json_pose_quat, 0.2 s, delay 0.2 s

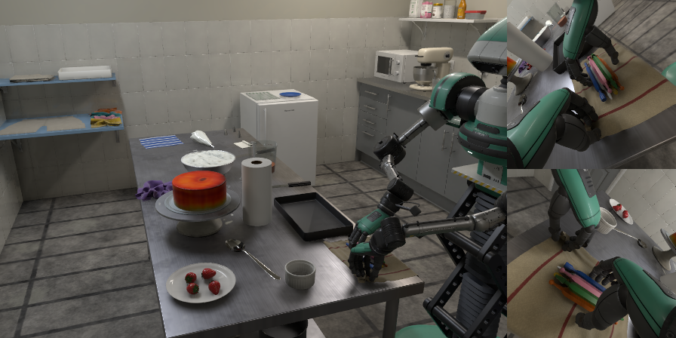R 478 -5 859, 0 0 -100, 100 1 0, 67, tips 15 6 125, 21 88 125, 4 88 125, -12 89 122, -28 90 109. L 546 98 855, 0 0 -100, 1 100 0, 13, tips 15 -33 124, 21 -61 125, 4 -60 125, -13 -61 122, -27 -63 110. Base. Camera 1227 1047 1594, -31 -89 -34, -94 33 -1
{"right": {"position": [0.478, -0.005, 0.859], "rotation": [0.001, 0.705, 0.709, 0.000], "gripper": 0.067, "thumb": [0.015, 0.006, 0.125], "index": [0.021, 0.088, 0.125], "middle": [0.004, 0.088, 0.125], "ring": [-0.012, 0.089, 0.122], "little": [-0.028, 0.090, 0.109]}, "left": {"position": [0.546, 0.098, 0.855], "rotation": [0.002, 0.003, 1.000, -0.002], "gripper": 0.013, "thumb": [0.015, -0.033, 0.124], "index": [0.021, -0.061, 0.125], "middle": [0.004, -0.060, 0.125], "ring": [-0.013, -0.061, 0.122], "little": [-0.027, -0.063, 0.110]}, "base": [0.000, 0.000, 0.000]}

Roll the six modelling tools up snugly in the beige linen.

{"right": {"position": [0.474, -0.004, 0.859], "rotation": [-0.002, 0.702, 0.713, -0.003], "index": [0.020, 0.088, 0.125], "ring": [-0.013, 0.089, 0.122]}, "left": {"position": [0.546, 0.099, 0.852], "rotation": [0.000, 0.002, 1.000, -0.001], "gripper": 0.018, "thumb": [0.015, -0.030, 0.125], "index": [0.022, -0.062, 0.126], "middle": [0.004, -0.062, 0.126]}}
